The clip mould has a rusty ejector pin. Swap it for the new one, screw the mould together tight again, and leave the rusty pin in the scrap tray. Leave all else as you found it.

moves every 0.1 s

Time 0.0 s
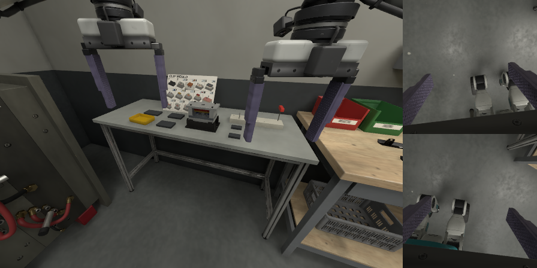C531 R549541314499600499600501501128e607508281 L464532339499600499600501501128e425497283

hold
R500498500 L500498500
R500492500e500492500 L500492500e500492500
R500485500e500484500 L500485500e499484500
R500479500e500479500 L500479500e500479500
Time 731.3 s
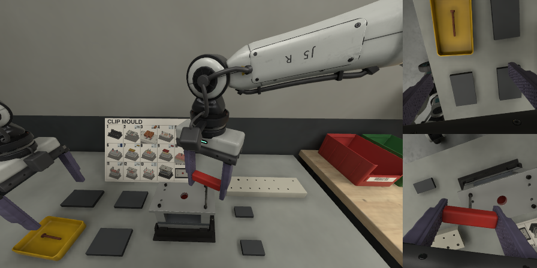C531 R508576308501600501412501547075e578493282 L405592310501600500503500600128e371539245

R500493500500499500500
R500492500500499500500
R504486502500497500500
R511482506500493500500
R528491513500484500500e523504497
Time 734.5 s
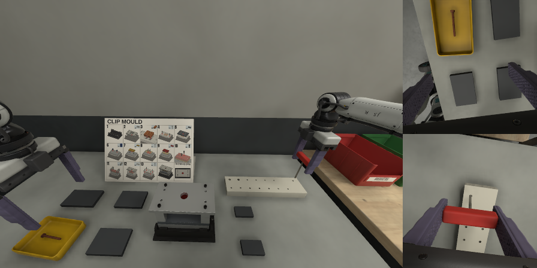C531 R610602354499600500497500400075e618530281 L405592310501600500503500600128e370539245

R495507498
R497508499
R499507500
R500505500
R500504499
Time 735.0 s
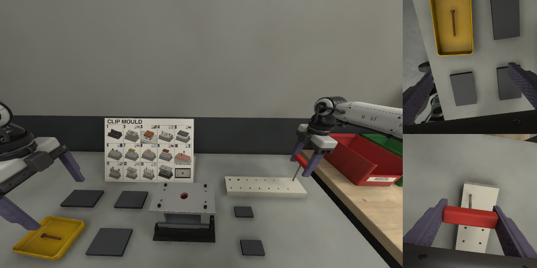C531 R609605354499600500497500400075e618532281 L405592310501600500503500600128e370539245

R499503499
R499503500
R499503500
R500503500
hold
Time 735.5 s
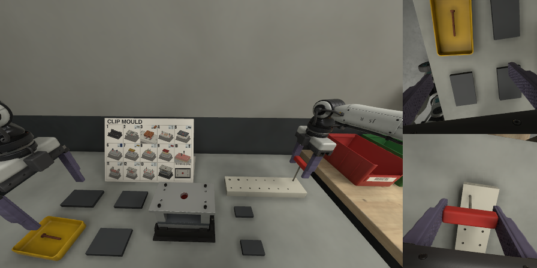C531 R609607354500600500497500400075e618532281 L405592310501600500503500600128e370539245

R500501500500500501500
hold
hold
R500506501
R500512501
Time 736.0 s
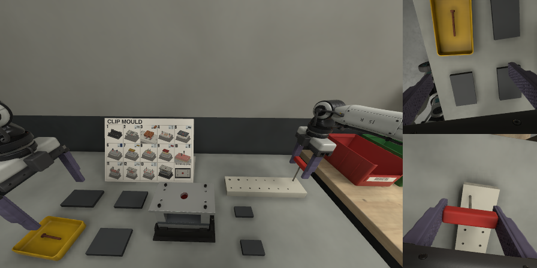C531 R609608354499600500497500400075e618533281 L405592310501600500503500600128e370539245

R500513500
R499509499500500500522
R499504499
hold
R500500500
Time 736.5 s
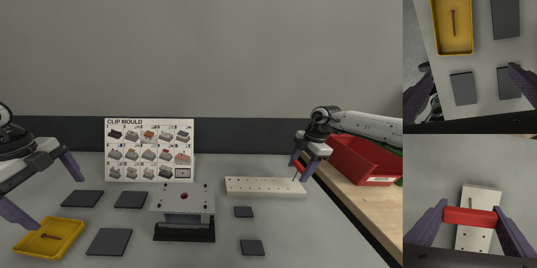C531 R609613354499600500497500400081e618535281 L405592310501600500503500600128e370539245

hold
hold
hold
hold
R500488501
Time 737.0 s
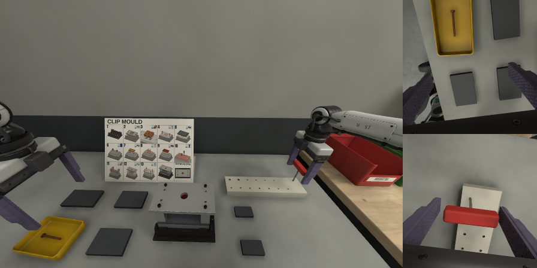C531 R609612354499600500497500400097e618535281 L405592310501600500503500600128e370539245

R499473501e498486499
R498461498
R496456493500500500531
R489461481500500500500
R482471469
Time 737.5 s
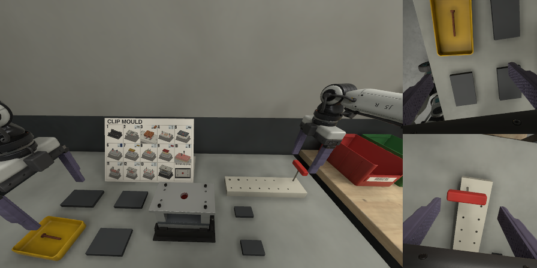C531 R606593350499600501497501400097e621526277 L405592310501600500503500600128e370539245

R481478467
R483481472
R486486479
R490491485
R495495492
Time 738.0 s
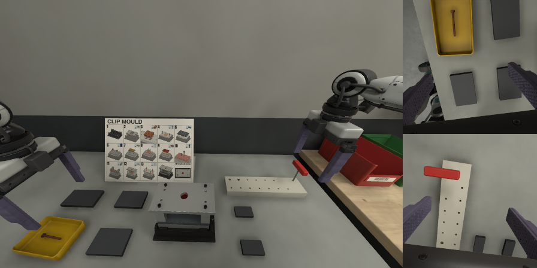C531 R598584336499600501497501400128e627523268 L405592310501600500503500600128e370539245

hold
hold
hold
hold
hold
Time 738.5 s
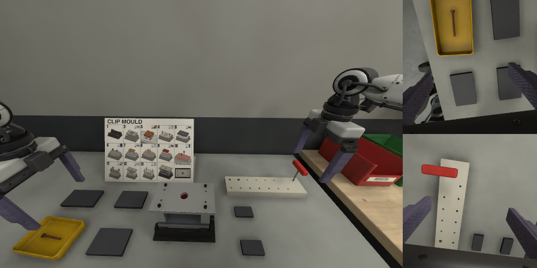C531 R598583336499600501497501400128e627522268 L405592310501600500503500600128e370539245

hold
hold
hold
hold
hold
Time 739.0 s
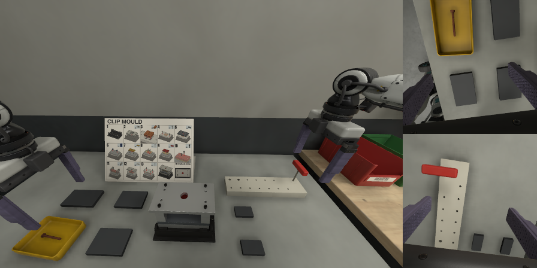C531 R598583336499600500497500400128e627522268 L405592310501600500503500600128e370539245

done
